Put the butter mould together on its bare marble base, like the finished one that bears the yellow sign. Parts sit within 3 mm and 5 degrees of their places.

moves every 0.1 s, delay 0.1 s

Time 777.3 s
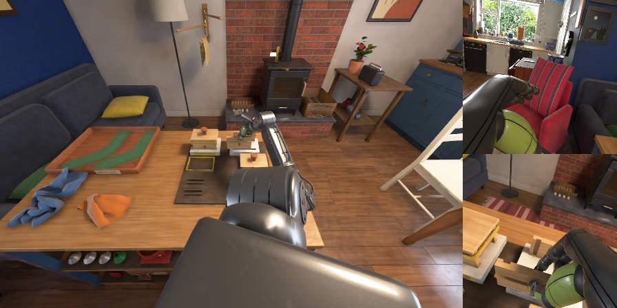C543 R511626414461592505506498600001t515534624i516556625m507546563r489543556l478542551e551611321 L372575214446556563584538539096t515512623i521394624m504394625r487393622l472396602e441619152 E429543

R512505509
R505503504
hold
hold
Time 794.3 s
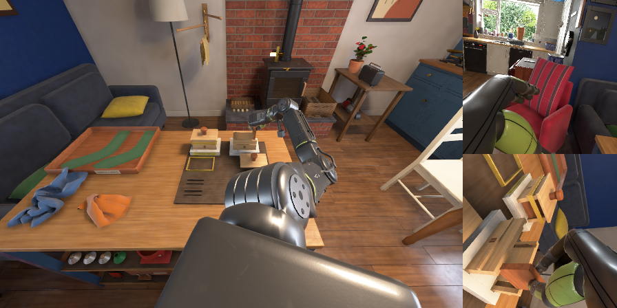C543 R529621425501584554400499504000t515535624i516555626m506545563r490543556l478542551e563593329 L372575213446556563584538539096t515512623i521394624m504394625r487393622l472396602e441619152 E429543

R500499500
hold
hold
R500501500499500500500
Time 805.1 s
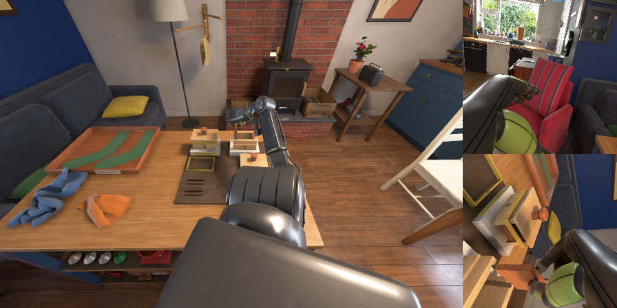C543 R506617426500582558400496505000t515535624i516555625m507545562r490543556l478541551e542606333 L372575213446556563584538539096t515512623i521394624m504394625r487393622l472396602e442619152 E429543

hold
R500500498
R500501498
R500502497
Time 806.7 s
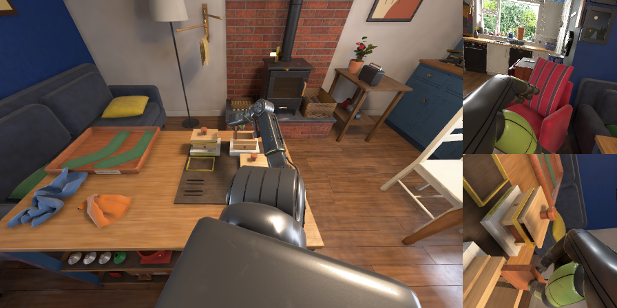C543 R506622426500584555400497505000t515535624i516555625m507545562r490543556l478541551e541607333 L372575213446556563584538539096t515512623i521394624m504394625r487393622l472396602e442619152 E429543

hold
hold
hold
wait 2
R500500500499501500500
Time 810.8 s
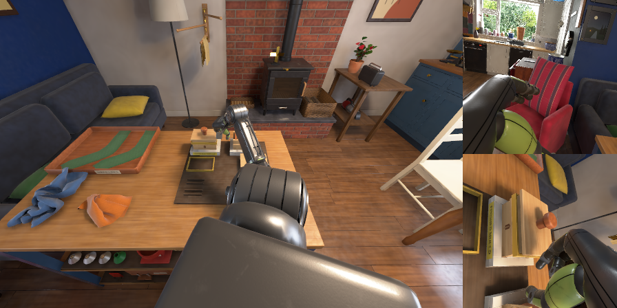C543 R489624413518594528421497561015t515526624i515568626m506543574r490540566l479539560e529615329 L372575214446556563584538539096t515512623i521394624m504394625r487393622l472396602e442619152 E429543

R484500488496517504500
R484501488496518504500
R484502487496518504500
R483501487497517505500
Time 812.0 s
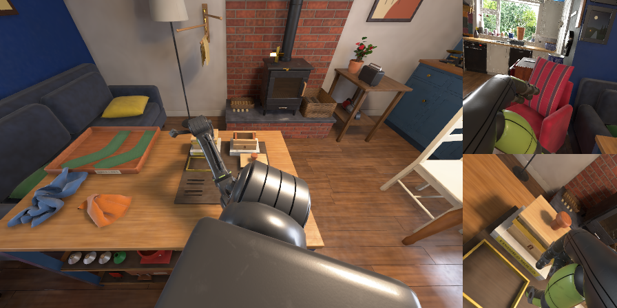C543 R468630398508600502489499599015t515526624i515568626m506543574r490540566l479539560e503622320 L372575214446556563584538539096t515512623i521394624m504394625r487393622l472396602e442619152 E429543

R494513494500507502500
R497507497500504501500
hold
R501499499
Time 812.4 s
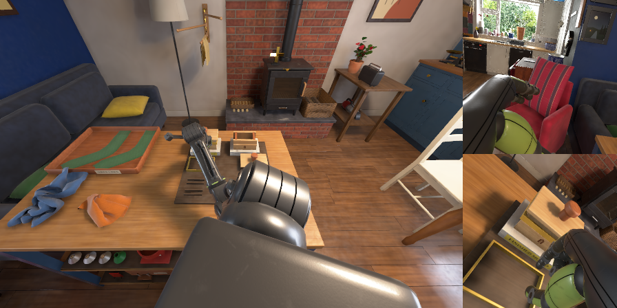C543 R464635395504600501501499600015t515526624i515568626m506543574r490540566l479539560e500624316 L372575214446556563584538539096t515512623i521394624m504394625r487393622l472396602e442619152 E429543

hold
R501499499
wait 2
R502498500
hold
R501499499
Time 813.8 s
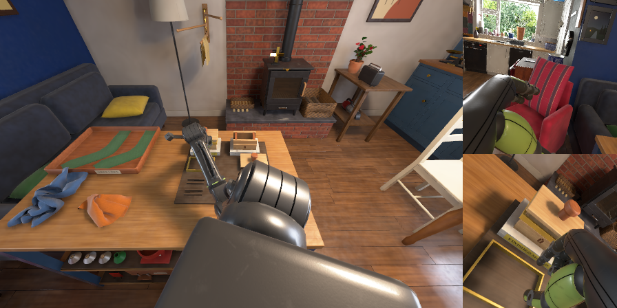C543 R465635395504600501501499600029t515517626i516579628m506543587r490540566l479539560e500624316 L372575214446556563584538539096t515512623i521394624m504394625r487393622l472396602e442619152 E429543

Rt500481497i506515497m501550518
Ri504507498
Ri502504499m502512499
hold
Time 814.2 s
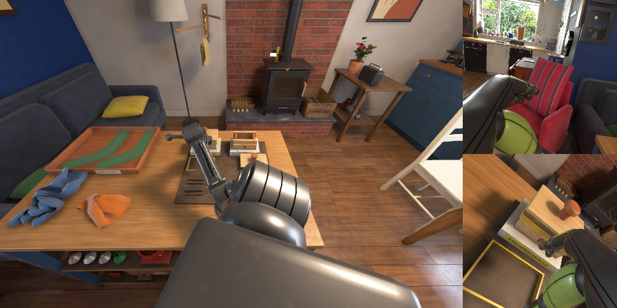C543 R465635395504600501501499600096t515489623i523603625m505602626r490540566l479539560e500624316 L372575214446556563584538539096t515512623i521394624m504394625r487393622l472396602e442619152 E429543

R500502499
R498509499
R495518499
R492525500
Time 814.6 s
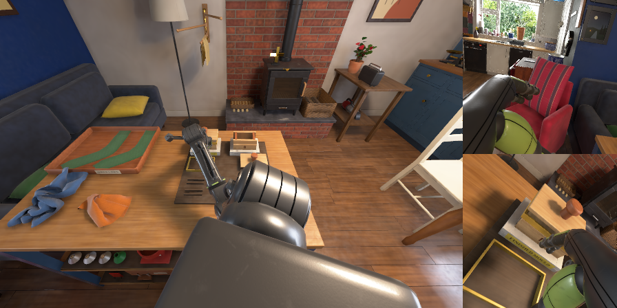C543 R464637395503600501501499600096t515488623i524606624m506606625r490540566l479539560e500624315 L372575214446556563584538539096t515512623i521394624m504394625r487393622l472396602e442619152 E429543

R493527500
R495525499501499500500
R497519499
R499514499
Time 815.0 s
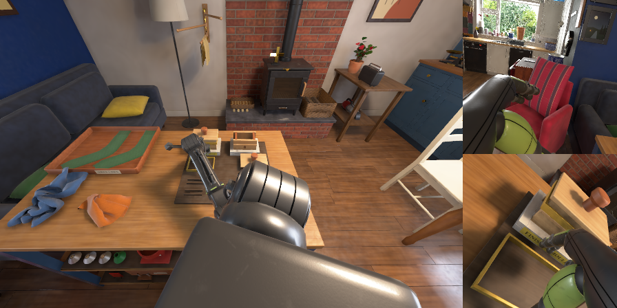C543 R461649396504600501501499600096t515488623i524606624m506606625r490540566l479539560e500626311 L372575214446556563584538539096t515512623i521394624m504394625r487393622l472396602e442619152 E429543

R501509499
R501509499498500500500m501501500
Rt500510501i500492501m501494500
Rt500510502i500497501m501500500
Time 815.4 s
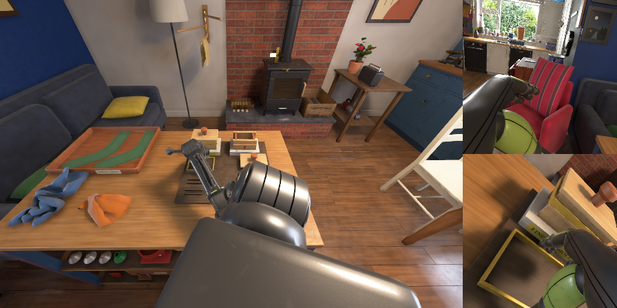C543 R460653396504600503500497600096t515488623i524606624m506605625r490540566l479539560e501627311 L372576214446556563584538539096t515512623i521394624m504394625r487393622l472396602e442619153 E429543

Rt500509501i500498501m500502500
Rt500504501i500497501m500499500
Rt500510502i500491502m500494500r500500498l500501498
Rt500516502i499487502m500489500r500500497l501500497
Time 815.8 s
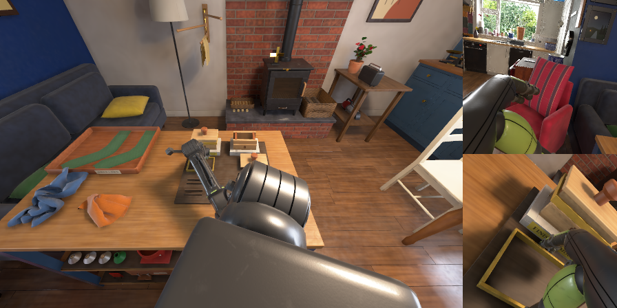C543 R460653396504600502500498600093t515495624i524604625m506603626r490540566l479539560e501627310 L372575214446556563584538539096t515512623i521394624m504394625r487393622l472396602e442619152 E429543

Rt500520502i499488502m500490500
Rr500500497l501500497
Ri500491502r500500497
Rl500500497
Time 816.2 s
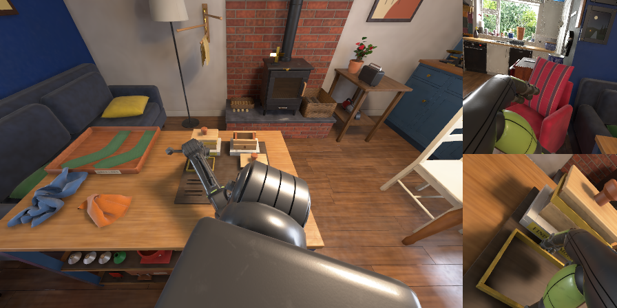C543 R461653396504600501500499600090t515495624i524600625m506600625r490540563l479539557e501626310 L372575214446556563584538539096t515512623i521394624m504394625r487393622l472396602e442619152 E429543

R501495499r500500497l500500498
R501489499
R500482500i499490502r500501497l500501498
R500477500
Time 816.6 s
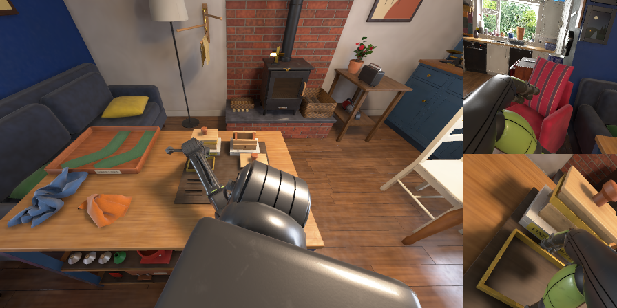C543 R461652395504600501500499600090t515495624i524601625m506600625r490540559l479539554e500626310 L372575214446556563584538539096t515512623i521394624m504394625r487393622l472396602e442619152 E429543

R500476499
R501479499r499501499l500501499
R501486499
hold
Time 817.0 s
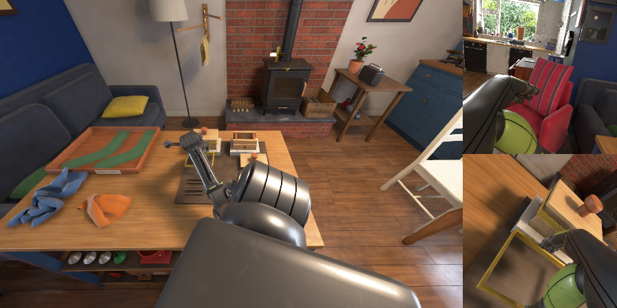C543 R461643395504600501500499600090t515495624i524601625m506600625r490541557l479540552e499625313 L372575214446556563584538539096t515512623i521394624m504394625r487393622l472396602e442619152 E429543

Rt501519502r500501499l500501499
hold
hold
R501489500
R502479500
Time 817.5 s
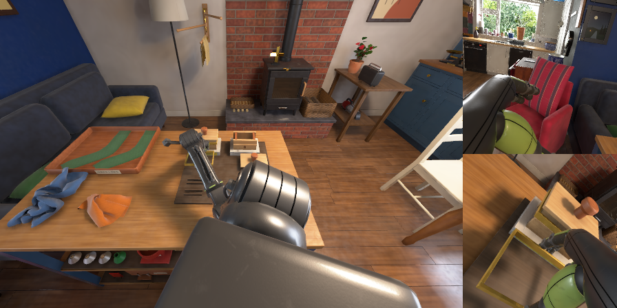C543 R461642395504600501500499600090t515495624i524601625m506600625r490542556l478542551e499625313 L372575214446556563584538539096t515512623i521394624m504394625r487393622l472396602e442619152 E429543

R505469502
R510462504
R519458510
R529460515500500499500
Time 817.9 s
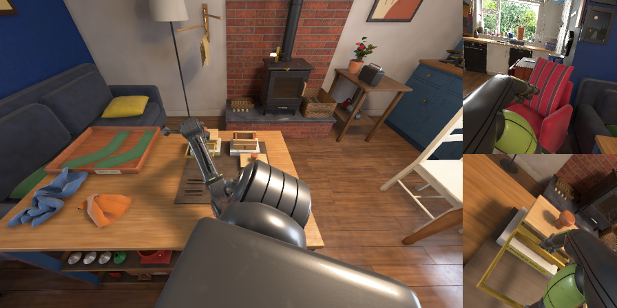C543 R464628397504600502500498600090t515495624i524601625m506600625r490542556l478542551e497622318 L372575214446556563584538539096t515512623i521394624m504394625r487393622l472396602e442619152 E429543

R537468519
R542476521501500499500
R545486523501500498500
R546493524
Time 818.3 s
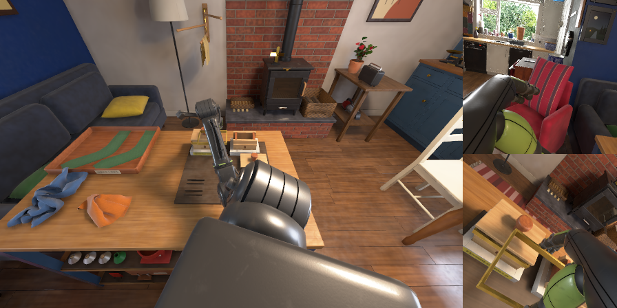C543 R480616406505600502500498600090t515495624i524601625m506600625r490542556l478542551e501617328 L372575214446556563584538539096t515512623i521394624m504394625r487393622l472396602e442619152 E429543

R546499524501501499500
R546503524502501499500
R545508523502500498500
R544511522
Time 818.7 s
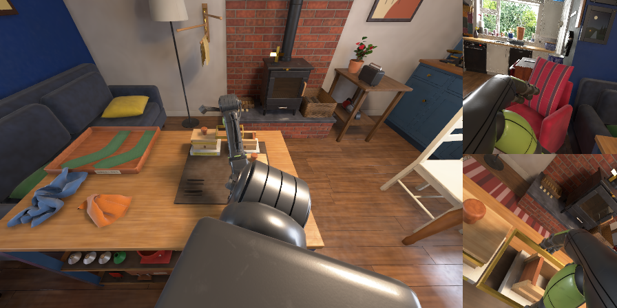C543 R500617417507600503501497600090t515495624i524601625m506600625r490542556l478542551e510614333 L372575213446556563584538539096t515512623i521394624m504394625r487393622l472396602e442619152 E429543

R539513520502500499500
R533514517
R523513511501501499500
R514510505
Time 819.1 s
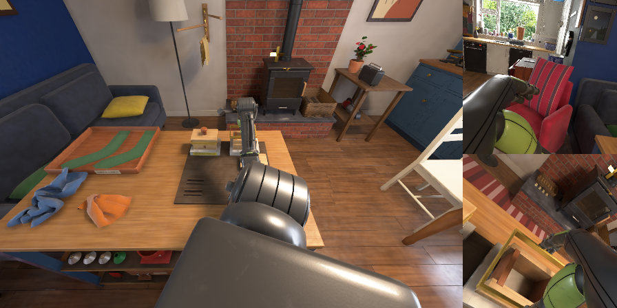C543 R516624426509600504501496600090t515495624i524601625m506600625r490542556l478542551e517613334 L372575213446556563584538539096t515512623i521394624m504394625r487393622l472396602e442619152 E429543

R506505501
hold
hold
R500498499
hold
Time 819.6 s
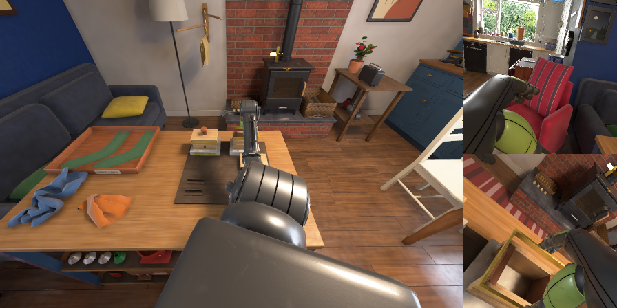C543 R518627427509599504501496600090t515495624i524601625m506600625r490542556l478542551e519613334 L372575213446556563584538539096t515512623i521394624m504394625r487393622l472396602e442619152 E429543

R499500499
R497502498501500499500
R496503498
R498500499500499499500
R500499499
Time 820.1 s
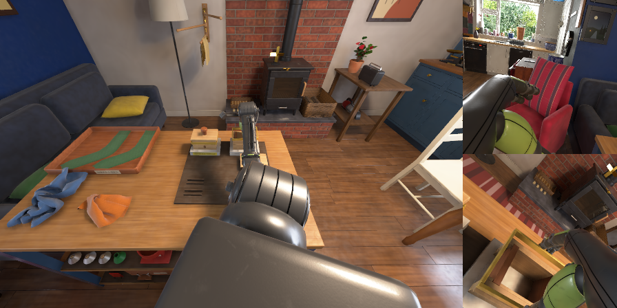C543 R517628427510599505501495600090t515495624i524601625m506600625r490542556l478542551e518614333 L372575213446556563584538539096t515512623i521394624m504394625r487393622l472396602e442619152 E429543

R501500499
R501502500m499491501r500501499
R501502501
R501501501
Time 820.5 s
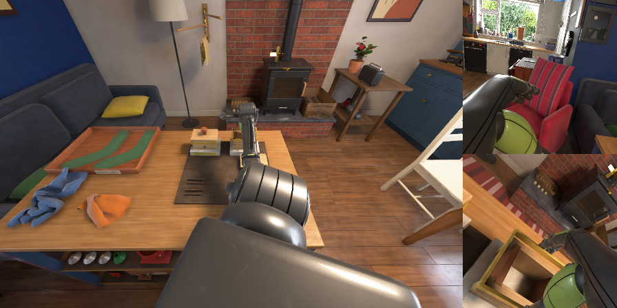C543 R517629428511599505500495600090t515495624i524601625m506600625r490542556l478542551e518614333 L372575213446556563584538539096t515512623i521394624m504394625r487393622l472396602e442619152 E429543

R502500500
R502500499
R502500498500501501500
R501500498
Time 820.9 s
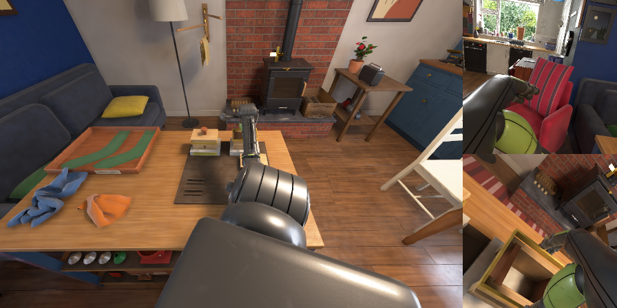C543 R517630428511599505500495600090t515495624i523601625m506600626r490543556l478542551e519614333 L372575213446556563584538539096t515512623i521394624m504394625r487393622l472396602e442619152 E429543

R501500499499500501500
R501500499
R501499499499500501500
R500499499499500502500
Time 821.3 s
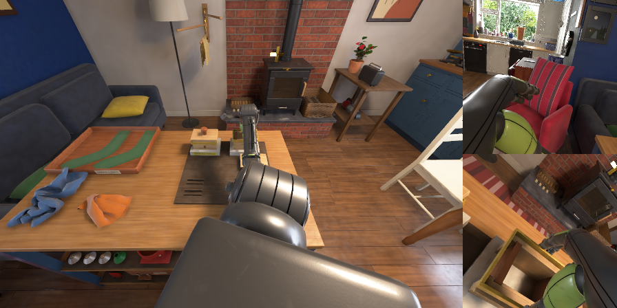C543 R518631428509600503501496600090t515495624i523601625m506600626r490543556l478542551e519613333 L372575213446556563584538539096t515512623i521394624m504394625r487393622l472396602e442619152 E429543

hold
R500499499500500501500
R501499499500500501500
R501499498499500502500
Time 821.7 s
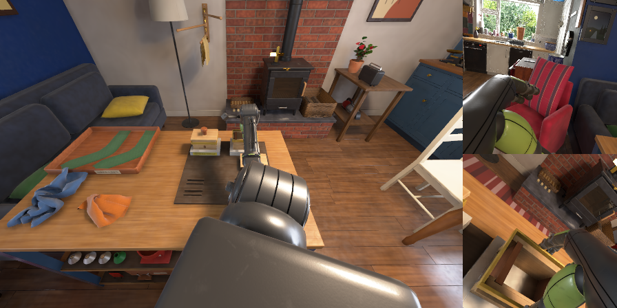C543 R517632428507600502501498600090t515495624i523601625m506600626r490543556l478542551e518613334 L372575213446556563584538539096t515512623i521394624m504394625r487393622l472396602e442619152 E429543

hold
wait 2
R500498499t499519502i500490502
hold
hold
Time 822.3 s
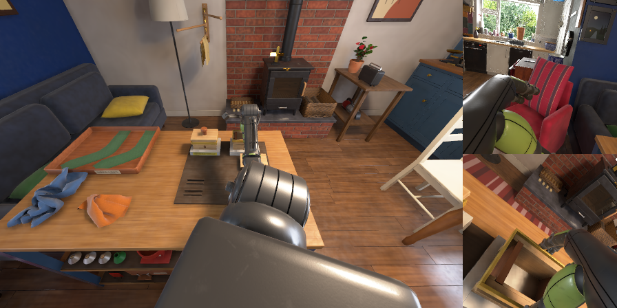C543 R518632428505600501501499600090t515495624i523601625m506600626r490543556l478542551e518613334 L372575213446556563584538539096t515512623i521394624m504394625r487393622l472396602e442619152 E429543

hold
R500502498
R500507498
R501509498
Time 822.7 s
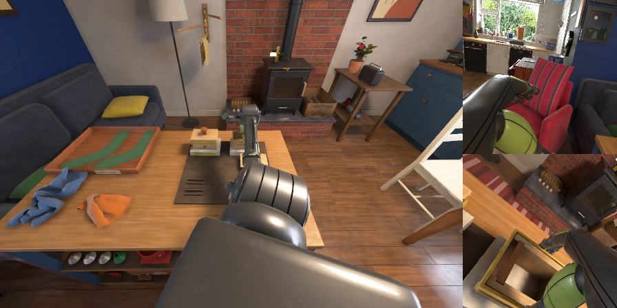C543 R517634428505600501501499600090t514495625i524601625m506600626r490543556l478542551e518613334 L372575213446556563584538539096t515512623i521394624m504394625r487393622l472396602e442619152 E429543

R501506499
R500502499
hold
Rt501518502m500490501
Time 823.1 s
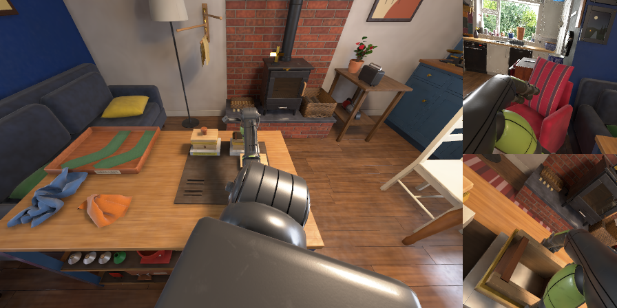C543 R517636428506600501501499600090t514495624i524601625m506600626r490543556l478542551e518614333 L372575213446556563584538539096t515512623i521394624m504394625r487393622l472396602e442619152 E429543

hold
R500500499t501514501i500493501m500493500
Rt500505501i500498501m500498500
Rt500499500i500501500m500501500
Rt500497500m500503500
Rt500496499i500504499m500505500
Rt501495499m500505500r500498504l500498504
Ri500504499r500499503l500499503
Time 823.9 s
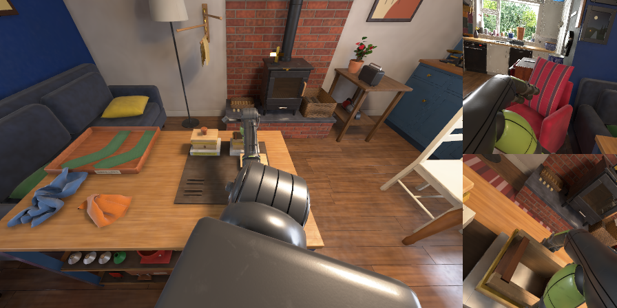C543 R517637428505600501501499600096t514491624i524603625m506603626r490543556l478542551e518614333 L372575214446556563584538539096t515512623i521394624m504394625r487393622l472396602e442619152 E429543

Ri500501500r500498507l501498506
Rr500499504l500500503
Ri500499500l500500503
R501496499r500500502l500500502
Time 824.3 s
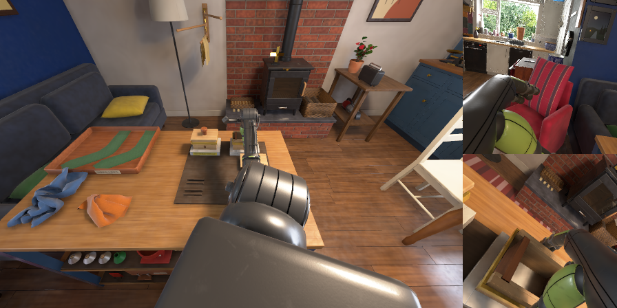C543 R517637428505600501501499600096t515488623i524606624m506606626r490540562l478540556e518614333 L372575213446556563584538539096t515512623i521394624m504394625r487393622l472396602e442619152 E429543

R501488498500499500500r500500502
R500479497500497500500r500500502
R501476492500492498500r500500502l501500501
R503478486500486495500r500500502
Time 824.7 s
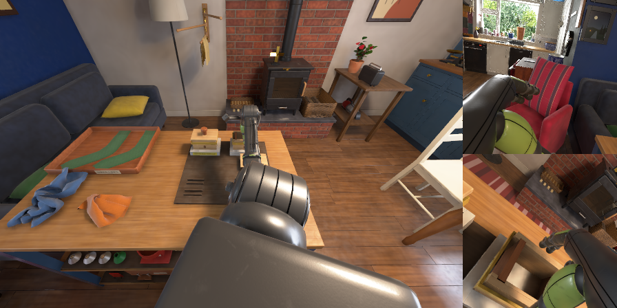C543 R517632427506600501499499600096t515488623i524606624m506606626r490540564l478540558e519613334 L372575213446556563584538539096t515512623i521394624m504394625r487393622l472396602e442619152 E429543

R504483483501483495500
R504487483501482495500l500499501
R504491483501482495500
R503492483502482495500
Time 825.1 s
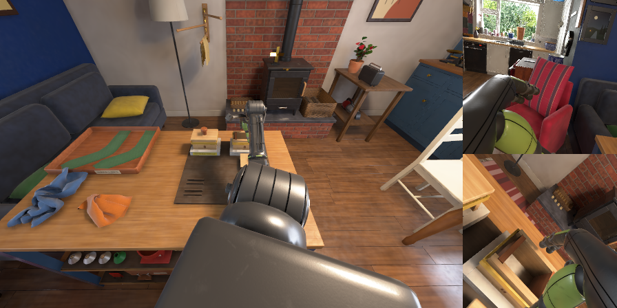C543 R519625421513599504476499597096t515488623i524606624m506607626r490540566l479539559e524614332 L372575213446556563584538539096t515512623i521394624m504394625r487393622l472396602e442619152 E429543

R503493482502482495500
R504494482502482495500
R504495483502482495500
R504496483503482496500
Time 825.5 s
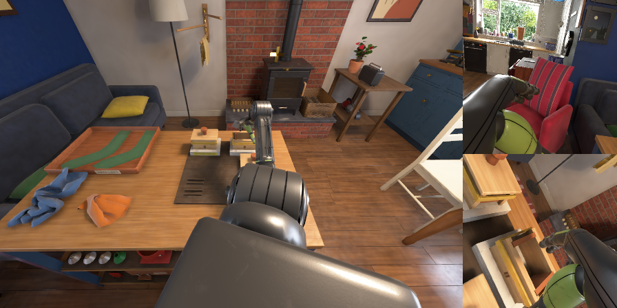C543 R520622414518598512450499587096t515488623i524606624m506607626r490540566l479539560e531616328 L372575213446556563584538539096t515512623i521394624m504394625r487393622l472396602e442619152 E429543

R504496483503482496500
R504496483503482496500
R505497483504482496500
R505498483504482497500
